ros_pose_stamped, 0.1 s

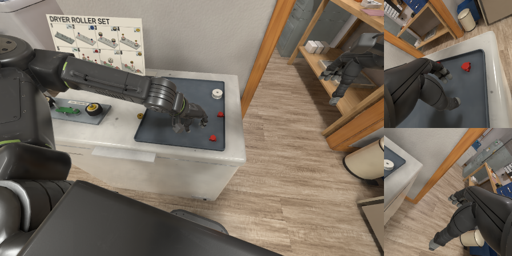R 499 -212 1092, 0 0 -100, 100 0 0, 81, tips 13 -10 103, 18 89 104, 3 89 105, -11 90 102, -24 88 86. L 415 102 908, 0 2 -100, -73 68 1, 40, tips 13 -13 104, 20 -65 105, 5 -65 105, -8 -34 55, -18 -33 50. Base. Camera 124 22 1317, 56 18 -81, 30 -95 0
right_pose: {position: {x: 0.4987, y: -0.2124, z: 1.0922}, orientation: {x: 0.707, y: 0.707, z: -0.002, w: 0.000}}
right_gripper: {position: 0.0806}
right_thumb: {thumb_x: 0.0126, thumb_y: -0.0103, thumb_z: 0.1033}
right_index: {index_x: 0.0177, index_y: 0.0890, index_z: 0.1043}
right_middle: {middle_x: 0.0033, middle_y: 0.0895, middle_z: 0.1053}
right_ring: {ring_x: -0.0105, ring_y: 0.0899, ring_z: 0.1022}
right_little: {little_x: -0.0237, little_y: 0.0878, little_z: 0.0858}
left_pose: {position: {x: 0.4153, y: 0.1024, z: 0.9077}, orientation: {x: -0.401, y: 0.916, z: 0.008, w: 0.001}}
left_gripper: {position: 0.0396}
left_thumb: {thumb_x: 0.0127, thumb_y: -0.0130, thumb_z: 0.1043}
left_index: {index_x: 0.0202, index_y: -0.0653, index_z: 0.1055}
left_middle: {middle_x: 0.0054, middle_y: -0.0650, middle_z: 0.1049}
left_ring: {ring_x: -0.0080, ring_y: -0.0338, ring_z: 0.0551}
left_little: {little_x: -0.0178, little_y: -0.0326, little_z: 0.0502}
base: {forward: 0.0000, left: 0.0000, turn_left: 0.000}

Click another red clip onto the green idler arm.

right_pose: {position: {x: 0.4987, y: -0.2126, z: 1.0921}, orientation: {x: 0.707, y: 0.707, z: -0.001, w: -0.001}}
left_pose: {position: {x: 0.4172, y: 0.0432, z: 0.8961}, orientation: {x: -0.328, y: 0.945, z: 0.000, w: 0.000}}
left_gripper: {position: 0.0397}
left_middle: {middle_x: 0.0054, middle_y: -0.0651, middle_z: 0.1049}
left_ring: {ring_x: -0.0080, ring_y: -0.0337, ring_z: 0.0554}
left_little: {little_x: -0.0174, little_y: -0.0327, little_z: 0.0496}
